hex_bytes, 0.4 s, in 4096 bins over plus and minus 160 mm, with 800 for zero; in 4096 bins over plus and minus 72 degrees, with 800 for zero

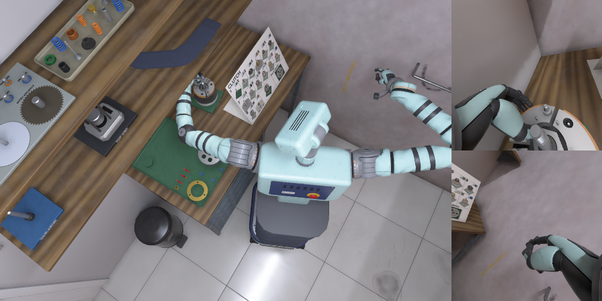R 564 1188 736, 1 97 26, 3 -26 97, 0, tips 28 65 80, 24 92 102, 4 34 54. L -250 1416 938, 37 93 2, 21 -7 -97, 33, tips 13 -17 104, 21 -63 106, 5 -63 106. Base. Camera 2351, -8 93 35, 100 8 0

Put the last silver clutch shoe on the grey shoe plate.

800800800800800800FFF80080080080080080080080080081A8007B48008008007B980181E803800800800800811800800800800
